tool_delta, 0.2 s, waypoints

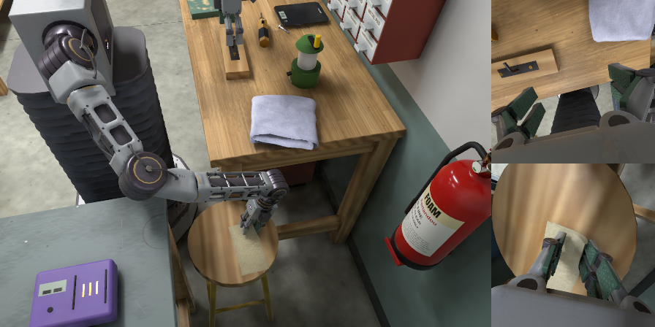R 22 1135 600, -31 94 -11, 90 33 28, 36. L -43 658 1031, 0 100 0, 21 0 -98, 112. Camera 1798, 1 79 61, 100 -1 0

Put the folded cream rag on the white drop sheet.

R477501500500500500500 L500500500500500500500
